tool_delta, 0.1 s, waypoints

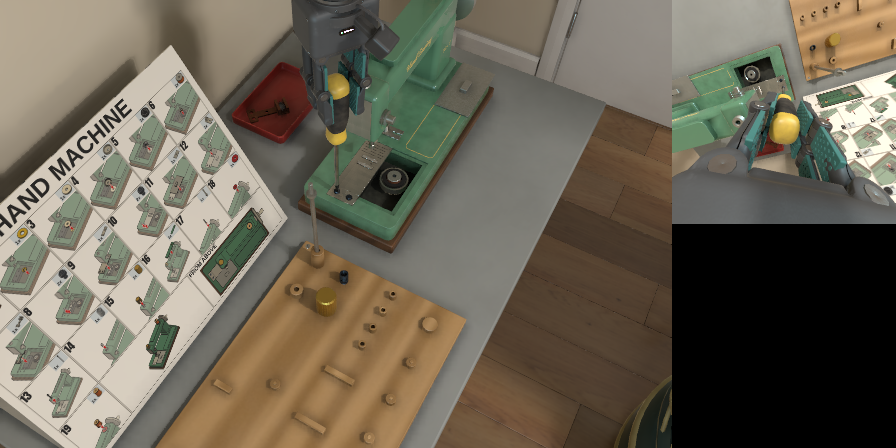R -5 600 605, 0 100 -1, -90 -1 -44, 27. Base. Camera 840, -1 82 57, 100 1 0

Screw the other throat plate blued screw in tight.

R500500502501500547473 B500500500
